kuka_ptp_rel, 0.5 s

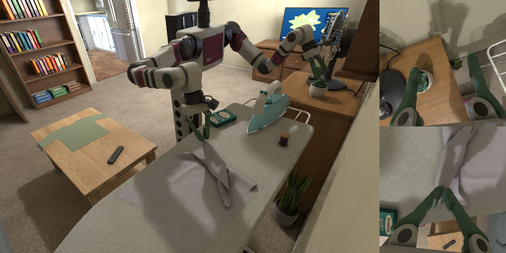R joints 12 85 84 -100 82 20, 424 -497 949, 32 -9 -94, -37 -93 -3, 1. L joints 50 9 100 12 -109 13, 606 194 990, 61 -11 -78, -11 -99 5, 100. Torso joints 685. Camera 764 -923 1367, -56 60 -57, 76 65 -6

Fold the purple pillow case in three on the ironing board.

R: PTP_REL {A1 -1.79, A2 2.97, A3 -24.09, A4 15.16, A5 1.06, A6 -24.46}
R: GRIP(0.0)
L: PTP_REL {A1 0.10, A2 -0.06, A3 -0.33, A4 -0.09, A5 0.16, A6 -0.05}
